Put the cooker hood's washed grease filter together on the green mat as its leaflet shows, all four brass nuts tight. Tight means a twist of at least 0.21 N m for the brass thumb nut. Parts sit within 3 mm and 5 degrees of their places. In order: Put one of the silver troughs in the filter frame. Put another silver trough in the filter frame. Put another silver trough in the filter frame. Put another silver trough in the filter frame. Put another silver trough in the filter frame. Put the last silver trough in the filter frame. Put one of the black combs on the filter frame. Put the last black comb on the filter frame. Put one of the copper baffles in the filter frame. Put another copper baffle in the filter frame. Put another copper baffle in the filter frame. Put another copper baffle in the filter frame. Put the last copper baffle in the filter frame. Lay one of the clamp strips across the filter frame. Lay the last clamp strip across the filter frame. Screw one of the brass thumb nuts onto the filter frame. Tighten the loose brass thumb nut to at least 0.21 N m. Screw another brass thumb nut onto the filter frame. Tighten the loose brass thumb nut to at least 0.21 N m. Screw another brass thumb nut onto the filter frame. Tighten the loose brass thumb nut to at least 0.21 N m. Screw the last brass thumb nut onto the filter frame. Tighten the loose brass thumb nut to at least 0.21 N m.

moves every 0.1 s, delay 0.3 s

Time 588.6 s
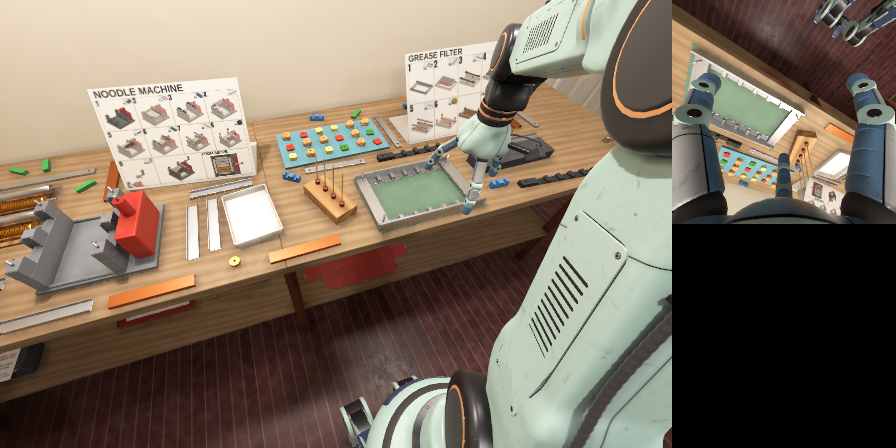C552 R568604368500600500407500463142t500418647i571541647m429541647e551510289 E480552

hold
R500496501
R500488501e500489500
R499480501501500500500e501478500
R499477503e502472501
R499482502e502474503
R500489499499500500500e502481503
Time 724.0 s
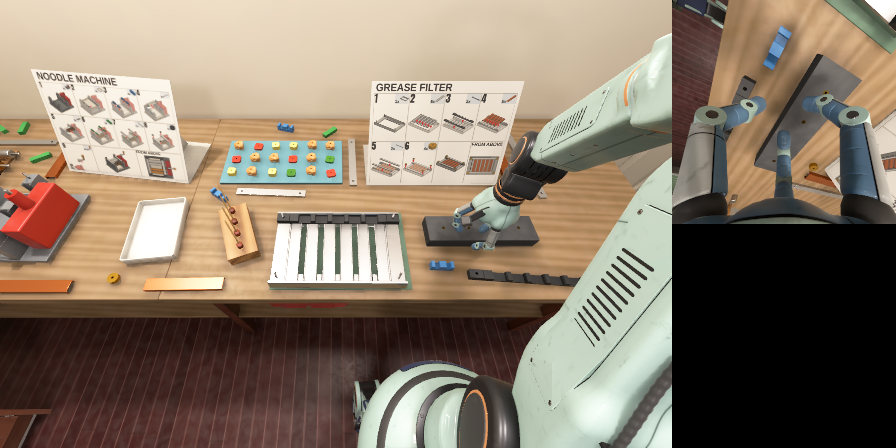C557 R587646343496600500501500600048t500468647i528516647m472516647e568516292 E500557

R556501482
R555501482500501498500
R551503483
R544506486
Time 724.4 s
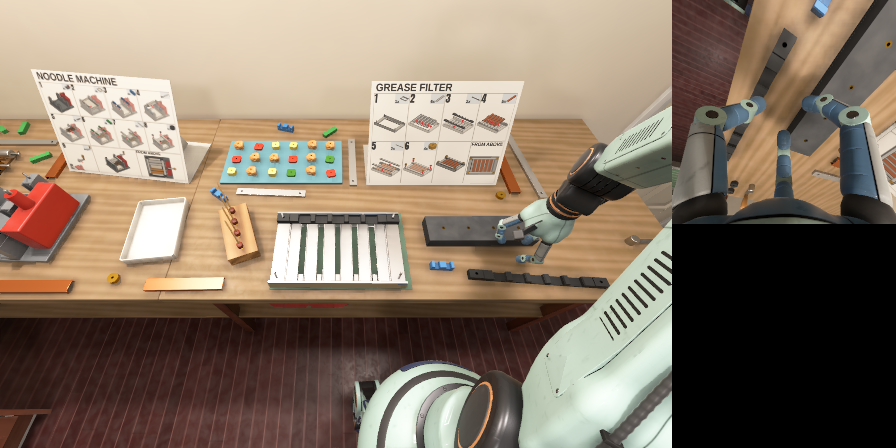C557 R611646335498600500503501600048t500468647i528516647m472516647e578517289 E500557

R527515492
R509521498
R500515500
R499505501500501499500
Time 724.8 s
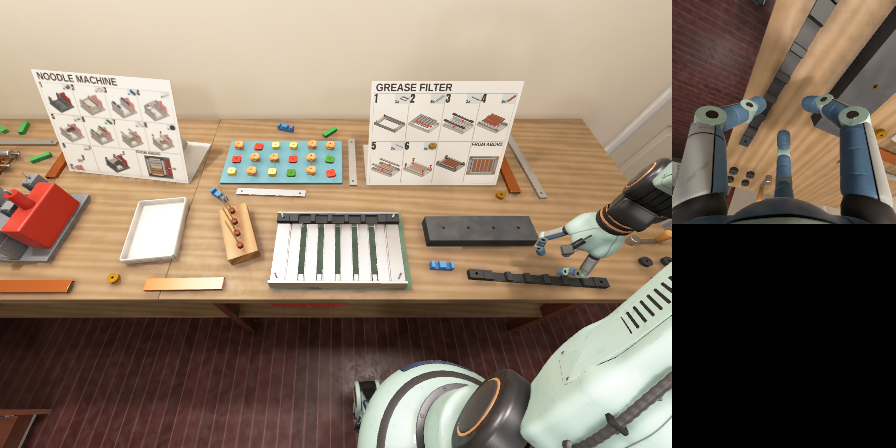C557 R631648329499600500503500600048t500468647i528516647m472516647e589520288 E500557

hold
hold
R507511499
R513523498500500499500
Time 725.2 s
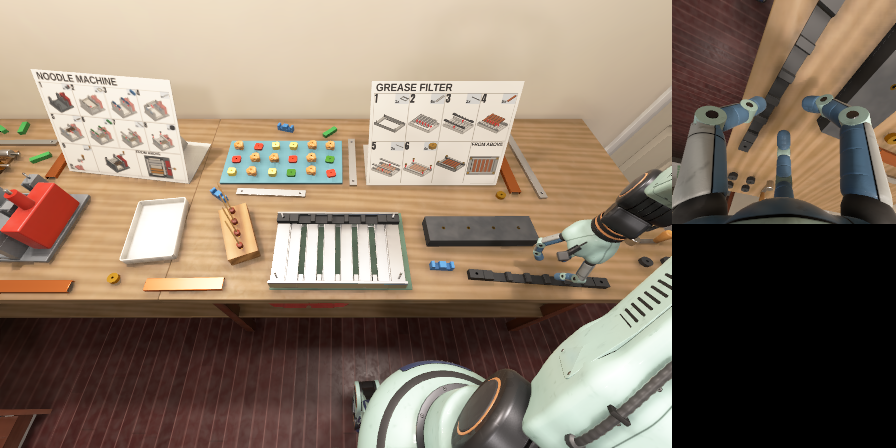C557 R632653329499600500504500600048t500468647i528516647m472516647e593523290 E500557

R513528498
R509526499
R505522499
R502519500
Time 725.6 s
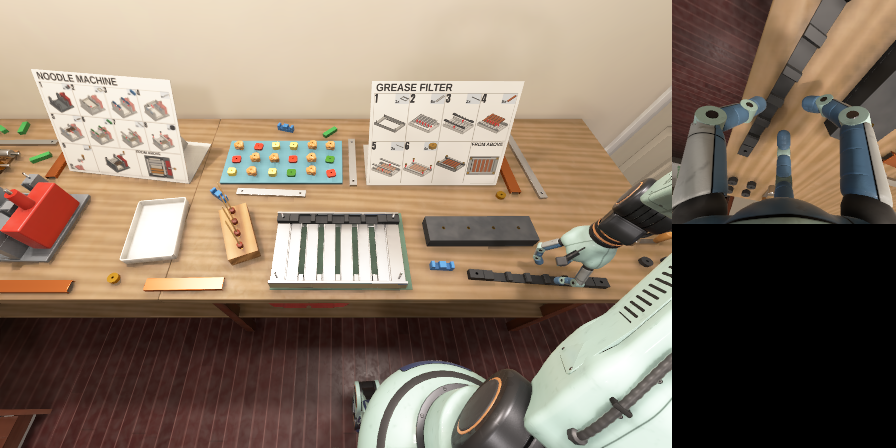C557 R636659328500600500504500600048t500468647i528516647m472516647e596526292 E500557

R500514500
R500510500
R500505500
hold
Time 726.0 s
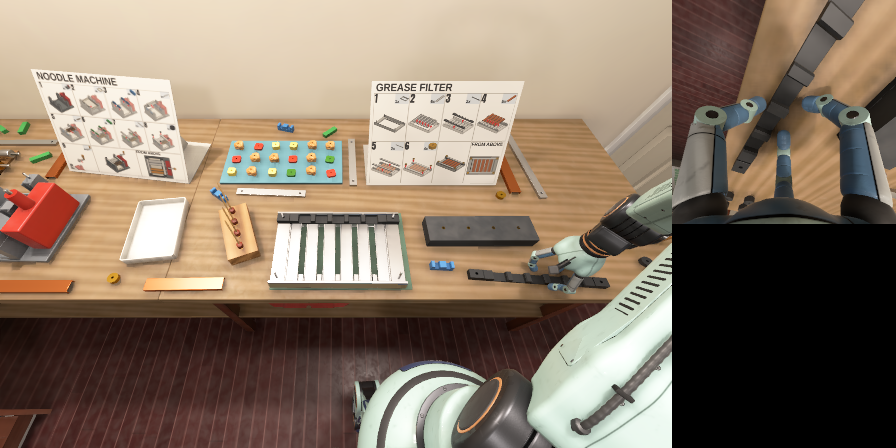C557 R638669328500600500504500600048t500468647i528516647m472516647e601533296 E500557

R500503499500500500500m500501500
Ri500501500
hold
Rt500506500i495498500m505498500
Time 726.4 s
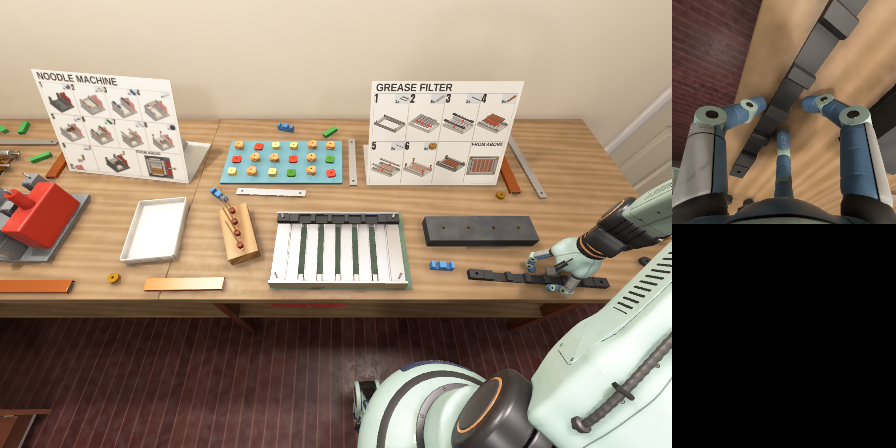C557 R638670328500600500504500600048t500468647i528515646m472515646e602534297 E500557

R500502500t500511500i490495500m510495500
Rt500512500i490494500m510494500
R500502501t500501500i498499500m501499500
Rt500513494i485491492m515491492
Rt500526485i471483479m529482479
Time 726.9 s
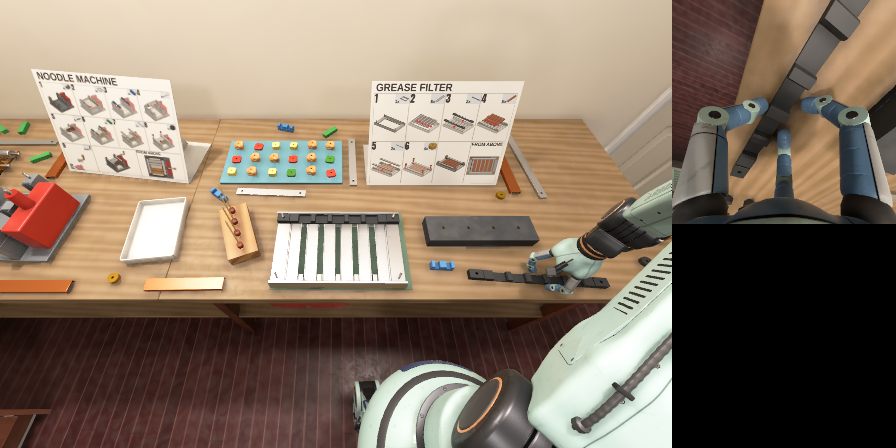C557 R638670328500600500504500600040t500473647i524514646m476514646e602534297 E500557

Rt500534479i464478470m536478470
R500499500t500533479i473478476m526478476
R500496500t500534479i482477482m520477480
R500492500i484477483m519476480
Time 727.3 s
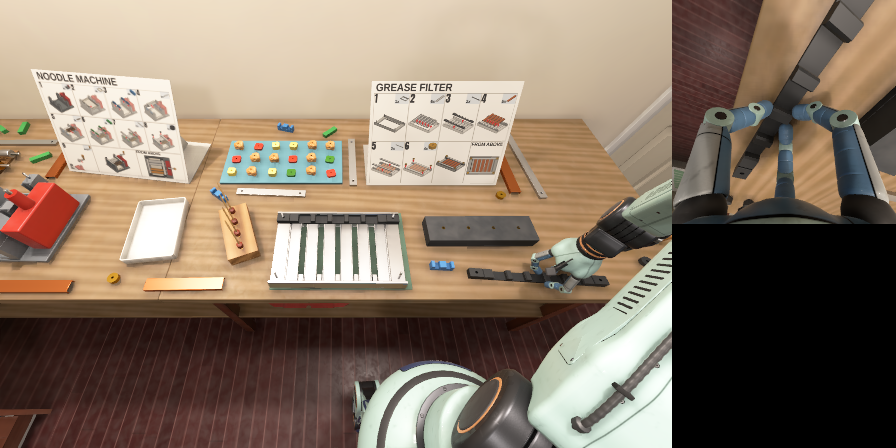C557 R638670328500600500504500600020t500478646i512511643m489511642e602534297 E500557

R500487500i484476483m519475480
R500478500
R500470500
R500467499t500534478i485475482m517475480
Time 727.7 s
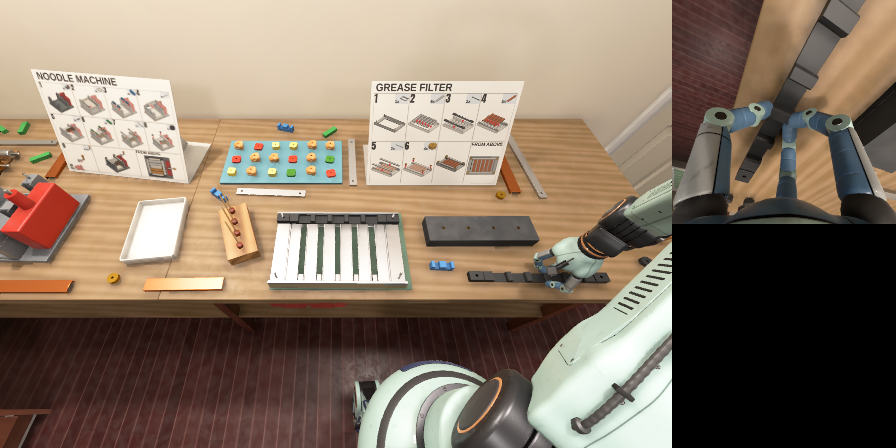C557 R637669328500600500504500600016t500478645i505511640m494512641e602533296 E500557

R500469499
R500482500t500535478i486475483m516474481
R500494501
Ri487475483
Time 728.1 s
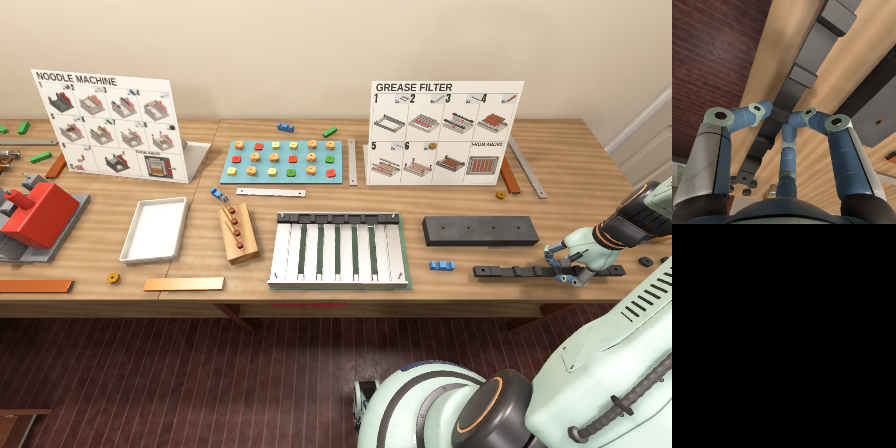C557 R638657328501600500504500600015t500478646i505511640m494511641e597526291 E500557

R500500500t500535477i488474484m515473481
R497500500
R485498500i489474485m514473482
R471496500
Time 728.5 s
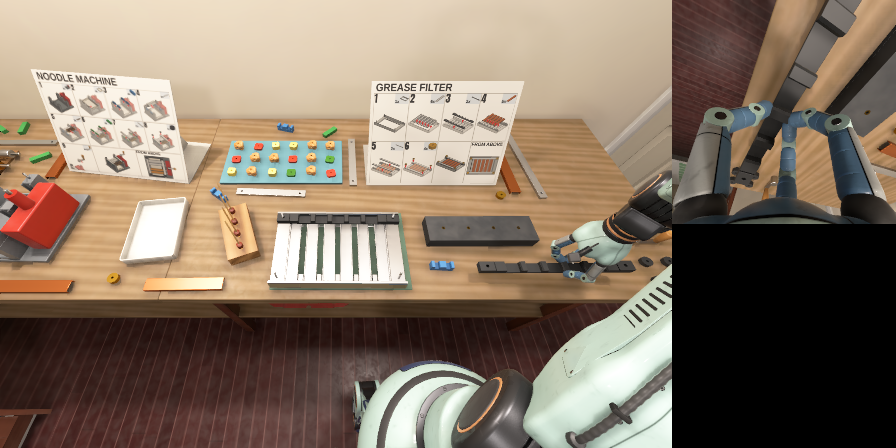C557 R637652328500600500504500600015t500477646i505511641m494511641e595524290 E500557

R454494499500500501500i490474486m513473483
R442494499
R438494499t500536476i491473485m511472483
R436493500499499502500
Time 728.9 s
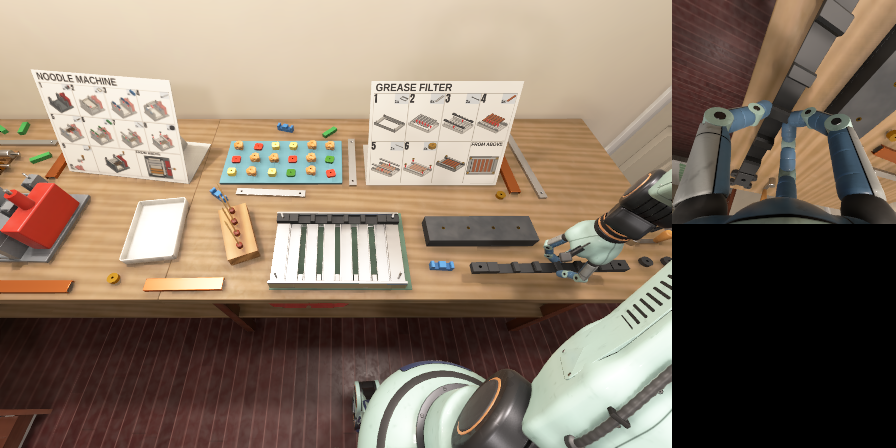C557 R631652328501600500504500600015t500477646i505510641m494511641e591522289 E500557

R436493500i492473486m510472484
R437494500
R437495499500500502500
R436495499
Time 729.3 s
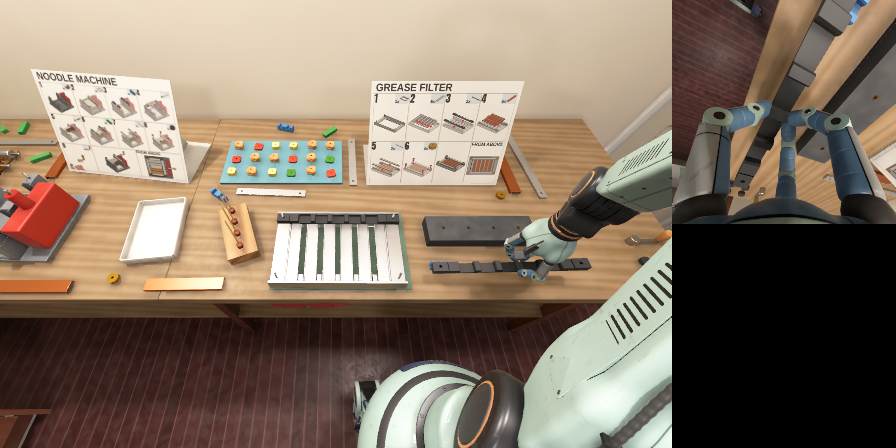C557 R605649327500600500504500600015t500476646i506510641m494510641e577515286 E500557

R436496500499500502500
R437497500t500538475i493474486m509472484
R437497500499500503500
R437498499
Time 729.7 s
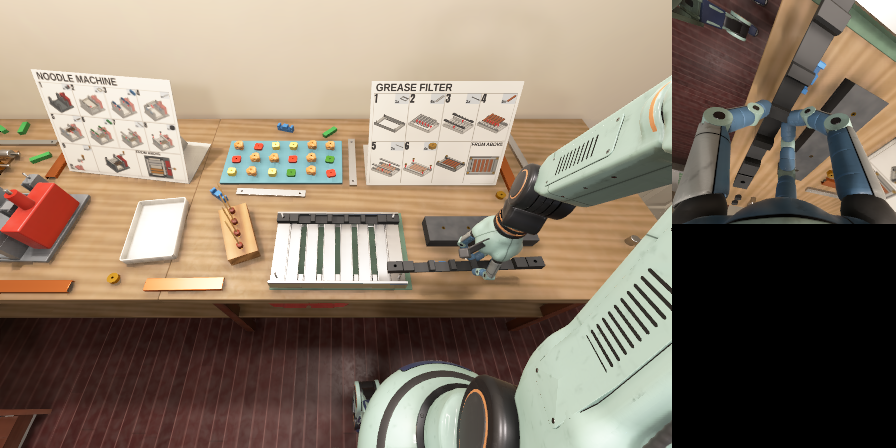C557 R577647326499600500503500600015t500476646i506509641m494510641e564510282 E500557

R437498500
R436499500
R435501500500499503500
R437502500
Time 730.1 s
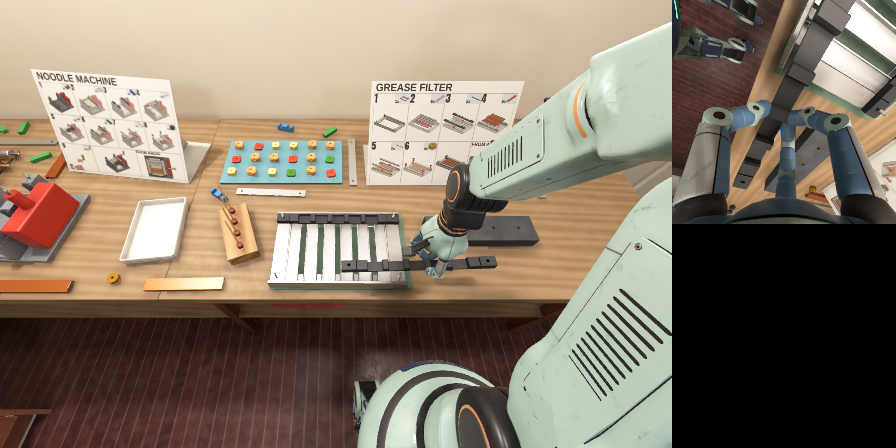C557 R554646325498600498503502600015t500476646i506509641m494510641e554509280 E500557

R441505500
R449510500499500502500
R466518500
R486522501t500538474i493474487m509472485
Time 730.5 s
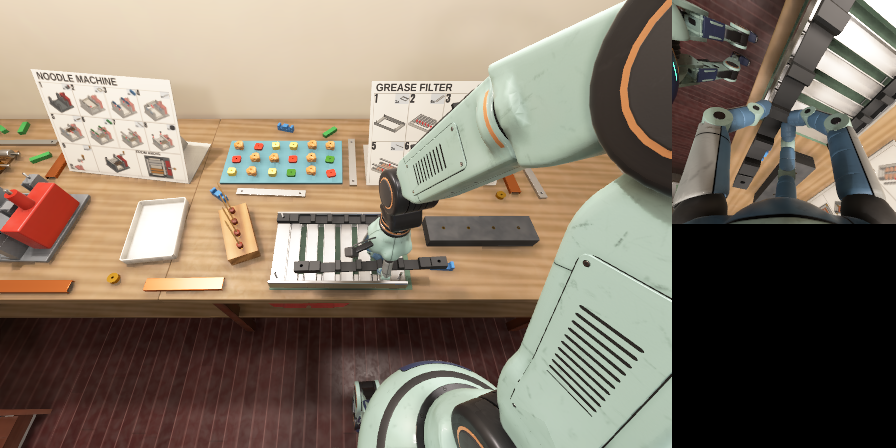C557 R523646324496600498502502600015t500476646i506509641m494510641e543510281 E500557

R497515501
hold
hold
hold
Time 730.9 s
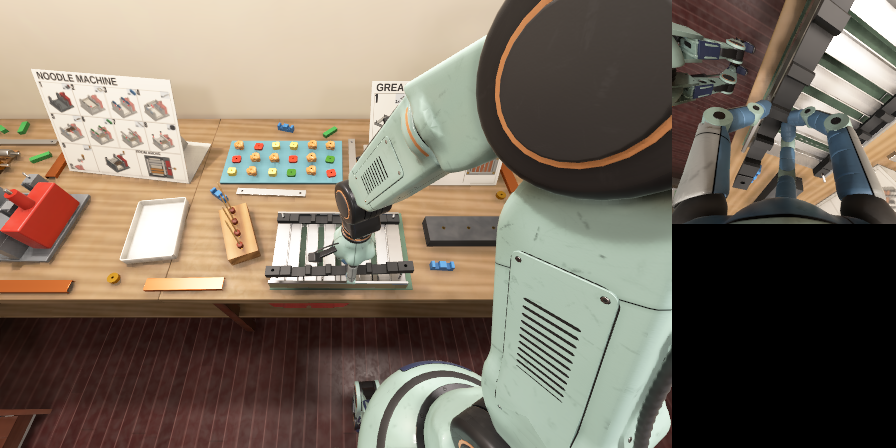C557 R508653323495600497502503600015t500476646i506509641m494510641e535515288 E500557

R500498500
R500496500500500501500
R501499501501501503500
R501502503502502504500
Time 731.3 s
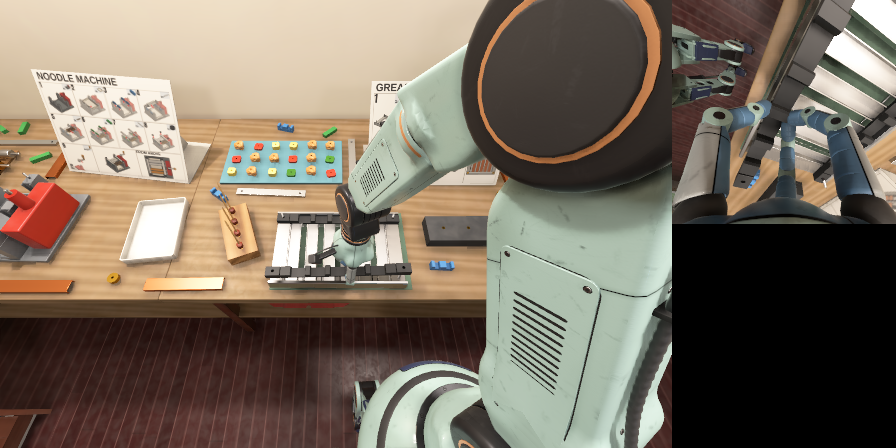C557 R508654324495600497502503600015t500476646i506509641m494510642e534516289 E500557

R501503502
R501501501501500501500
hold
Rt500538473m508472485
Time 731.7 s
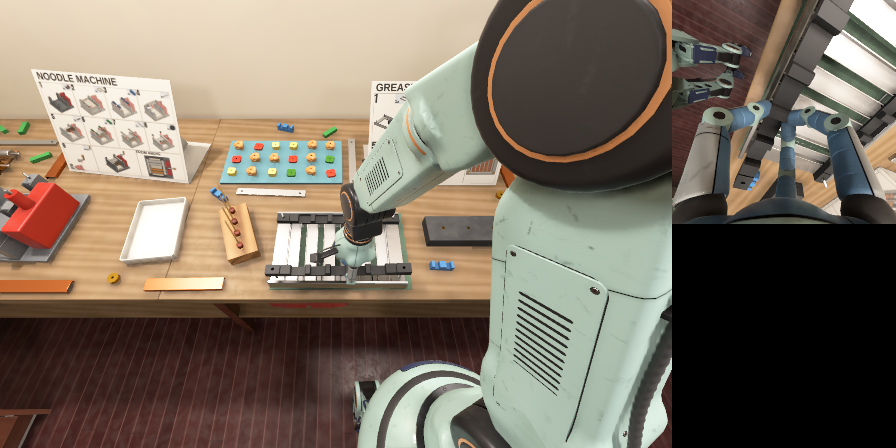C557 R508654324491600499504501600015t500476646i506509641m494510642e535515289 E500557

hold
R500500501500500501500
R500501501500500502500
R500502500
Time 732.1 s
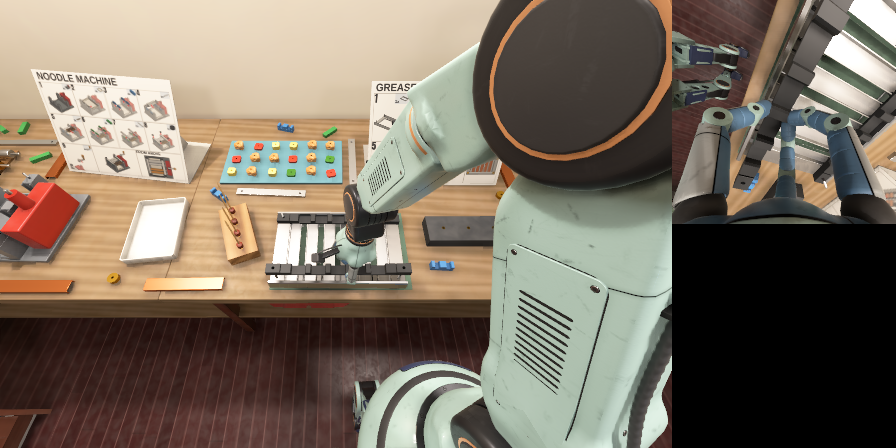C557 R508654324490600500504501600015t500476646i506509641m494510642e535515289 E500557

R500503499
R499503499
R500503500i494474488m508472486
R500503500
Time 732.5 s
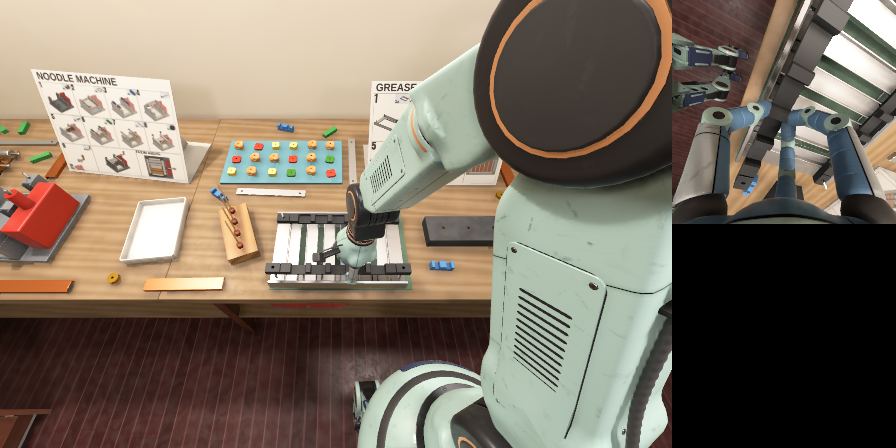C557 R508655325489599500504501600015t500476645i506509641m494510642e536516289 E500557

R500503500
R500502500
hold
hold
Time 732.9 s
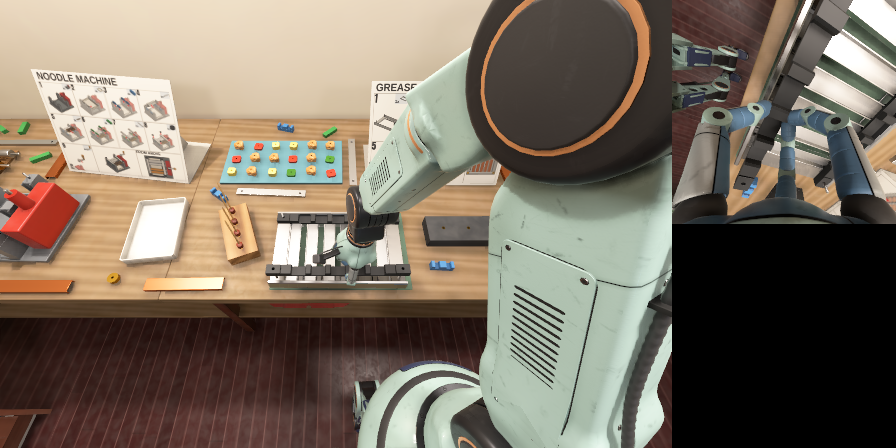C557 R508656325489599500504501600015t500476645i506509642m494510642e535516291 E500557

R500499501
R501500502
R500500502
Ri493474487
R499500500
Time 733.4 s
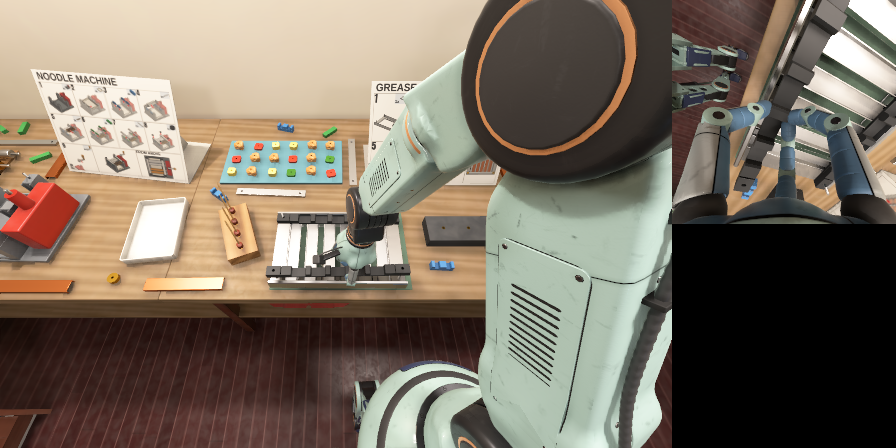C557 R508657325489599500504501600015t500476645i507509642m494510642e535517291 E500557

R499500498
R500500496
R501500496
hold
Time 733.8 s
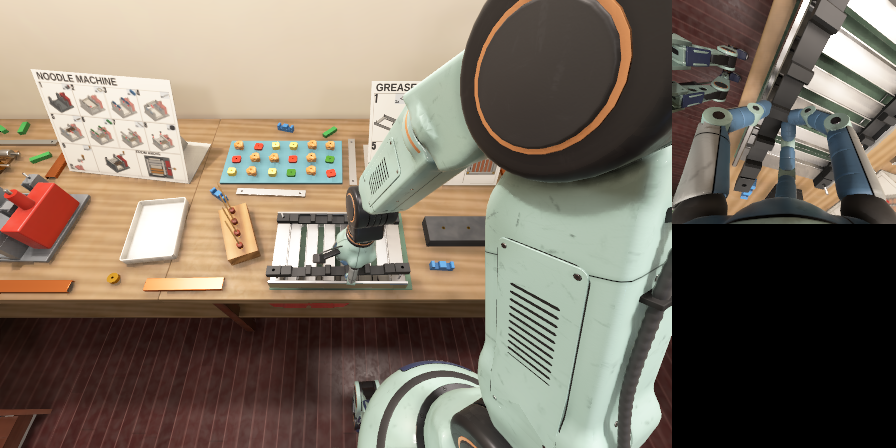C557 R508657325489599500504501600015t500476645i507509642m494510642e535517291 E500557

R501500500
R500500502499500500500
hold
R499500501
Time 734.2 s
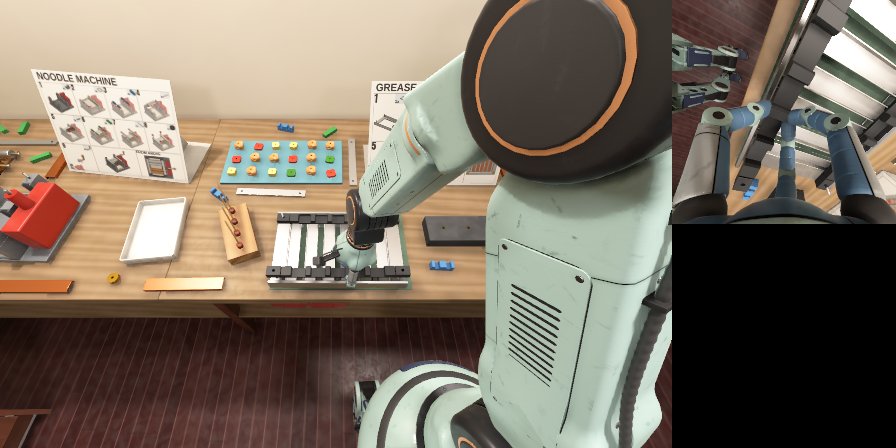C557 R508657324489599500504501600015t500476645i507509642m494510642e535517291 E500557

hold
R500500501
hold
hold
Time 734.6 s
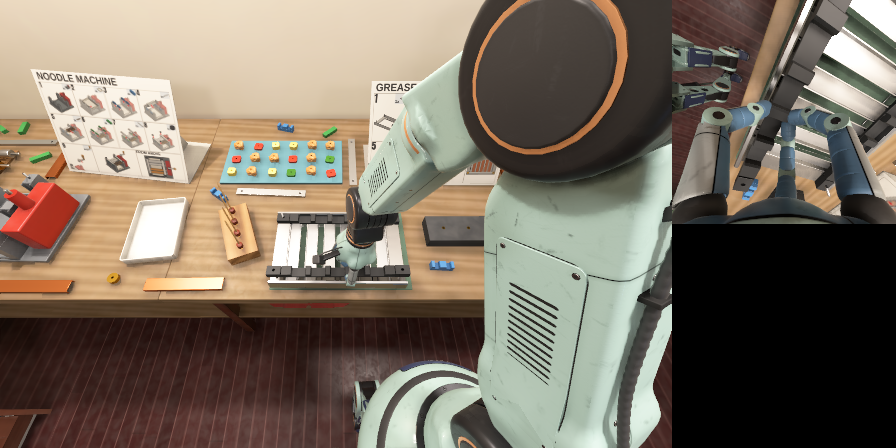C557 R508657324489599499504501600015t500476645i507509642m494510642e534517291 E500557

hold
R500503500
R500505500
R501505500
R501503501
hold
R500501502
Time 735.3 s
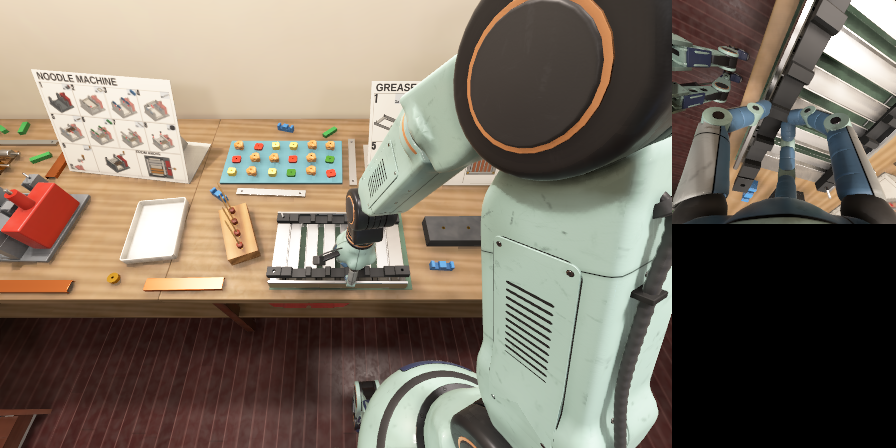C557 R508659325489599499504501600015t500476645i507509642m494509642e534518292 E500557

R499501502
R498502501
R498502500
R499501499
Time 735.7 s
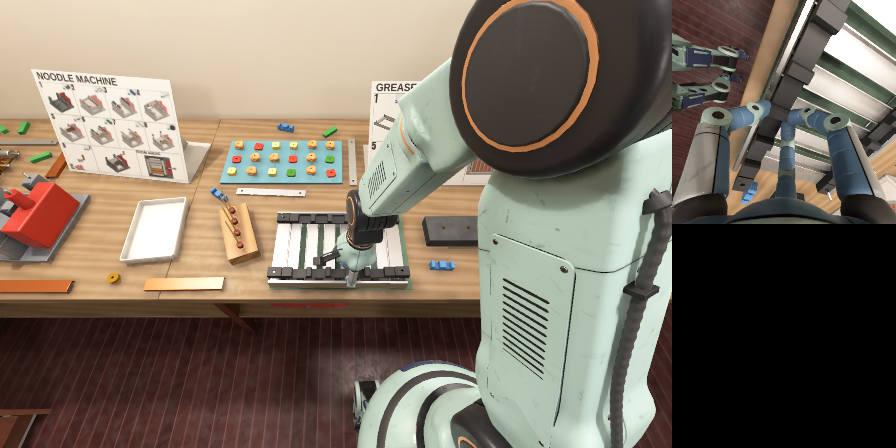C557 R508659325489599499504501600015t500476645i507509642m494509642e534518293 E500557

R500500499
R501501499
R501501501
R500501502
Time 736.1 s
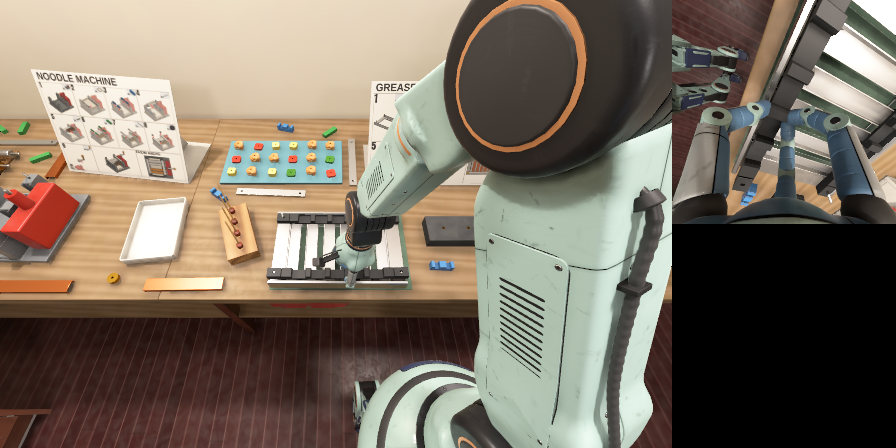C557 R508660324489599499504501600015t500476645i507509642m494509642e533519294 E500557

hold
R499501500
hold
R500501499
